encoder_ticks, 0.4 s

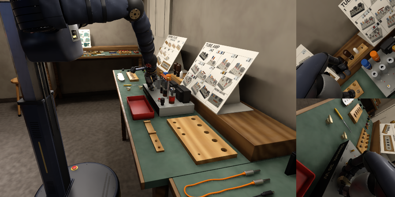R joints 98 -14 -146 76 36 8 53, 486 163 72, 26 5 -97, -19 98 1, 11, tips 15 33 124, 23 60 125, 5 58 124, -10 43 56, -22 42 51. L joints 121 83 -114 129 69 -68 50, 458 330 317, 0 0 -100, -100 0 0, 31, tips 15 -24 124, 24 -69 125, 6 -70 125, -10 -40 66, -21 -39 59. Torso joints 790. Base. Camera 402 -915 450, 5 92 -38, 100 -6 0
3163,1885,390,2911,2458,2133,2654,11,15,33,124,23,60,125,5,58,124,-10,43,56,-22,42,51,3422,2998,753,3517,2838,1280,2619,31,15,-24,124,24,-69,125,6,-70,125,-10,-40,66,-21,-39,59,790,0,0,2048

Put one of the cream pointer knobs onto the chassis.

3169,1877,380,2910,2462,2138,2662,16,15,30,124,23,63,125,5,61,125,-11,43,56,-21,41,52,3423,2998,753,3516,2839,1280,2618,31,15,-24,124,24,-69,125,6,-70,125,-10,-40,66,-21,-39,59,790,0,0,2048
